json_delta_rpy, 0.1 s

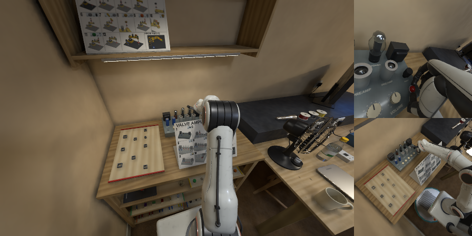R 716 -303 873, 0 0 -100, 55 -84 0, 8, tips 19 44 154, 28 84 157, 9 63 98, -14 59 88, -31 58 79. Base. Camera 25 132 1545, 77 -21 -61, -27 -96 0

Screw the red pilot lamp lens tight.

{"arm": {"grip": 0.05, "thumb": {"thumb_x": -1.8, "thumb_y": -5.6, "thumb_z": 1.9}, "index": {"index_x": -1.5, "index_y": 6.0, "index_z": 2.2}}}
